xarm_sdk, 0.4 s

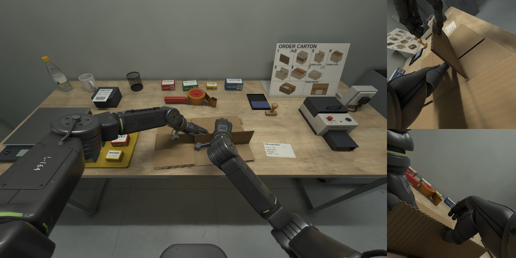R 550 -103 989, 50 -9 -86, 85 -15 50, 34, tips 12 16 104, 18 63 105, 3 63 105, -10 64 102, -23 65 92. L 572 9 888, -1 5 -100, -28 96 5, 25, tips 46 -87 62, 23 -121 81, 5 -129 85, -15 -122 82, -33 -101 75. Base. Head 0 49. Camera 132 0 1476, 66 0 -75, 0 -100 0
right.set_servo_cartesian([549.9, -103.3, 988.8, 149.8, -0.2, 79.8])
right.set_gripper_position(362)
right.move_thumb(12.4, 16.2, 104.2)
right.move_index(17.6, 63.4, 105.1)
right.move_middle(3.4, 62.9, 105.4)
right.move_ring(-10.5, 63.7, 102.3)
right.move_little(-23.1, 65.5, 91.9)
left.set_servo_cartesian([571.9, 8.5, 887.7, 177.1, 0.3, -163.7])
left.set_gripper_position(264)
left.move_thumb(46.3, -87.4, 62.4)
left.move_index(22.5, -121.3, 80.8)
left.move_middle(5.0, -128.8, 85.1)
left.move_ring(-14.6, -121.9, 81.7)
left.move_little(-33.3, -100.7, 74.9)
base.move(0.0, 0.0, 0.0)
head.move(0.0, 48.6)

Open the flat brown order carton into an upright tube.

right.set_servo_cartesian([523.7, -103.3, 980.4, 149.8, -0.2, 79.8])
right.set_gripper_position(177)
right.move_thumb(14.3, 23.7, 102.8)
right.move_index(17.6, 63.5, 105.1)
right.move_middle(3.4, 63.0, 105.0)
right.move_little(-23.1, 65.6, 91.8)
left.set_servo_cartesian([568.1, 10.0, 881.4, 175.0, -0.1, -165.0])
left.set_gripper_position(106)
left.move_thumb(46.1, -87.4, 62.5)
left.move_index(22.5, -121.4, 81.0)
left.move_middle(13.0, -110.9, 100.1)
left.move_ring(-15.2, -122.1, 81.5)
left.move_little(-33.4, -100.8, 74.8)
base.move(-0.1, 0.0, 0.0)
head.move(-0.1, 48.6)
